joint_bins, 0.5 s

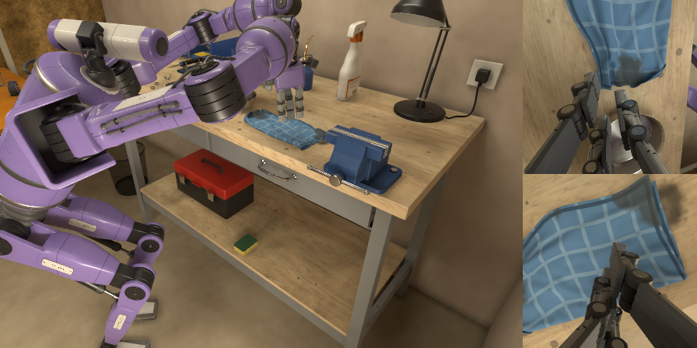R joints 144 51 -81 86 -76 87 62, 660 48 970, 15 13 -98, 9 -99 -11, 0. L joints 137 79 -76 81 121 -108 0, 617 225 1001, -20 -20 -96, -62 -73 28, 13. Torso joints 234. Camera 517 -917 1397, 5 83 -55, 100 -6 0

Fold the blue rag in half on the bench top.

132 141 125 168 125 101 222 0 128 128 128 128 128 128 128 26 128
